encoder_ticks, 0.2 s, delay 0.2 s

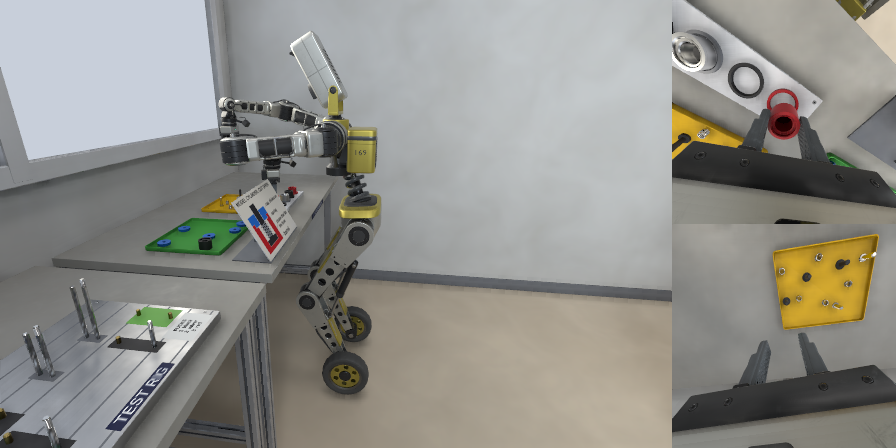R joints 107 20 -96 68 -76 96 -136, 530 -102 213, 0 0 -100, -9 100 0, 40. L joints 87 36 -95 134 -96 87 -61, 281 94 68, 0 1 -100, -36 93 0, 39. Torso joints 376. Base. Camera -151 1414 449, 12 -93 -34, -99 -13 0
3260,2271,958,2825,1186,3136,496,40,3039,2455,968,3571,952,3040,1356,39,376,0,0,2048

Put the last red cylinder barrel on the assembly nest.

3260,2271,958,2825,1187,3136,496,40,3022,2442,951,3568,924,3030,1358,33,376,0,0,2048
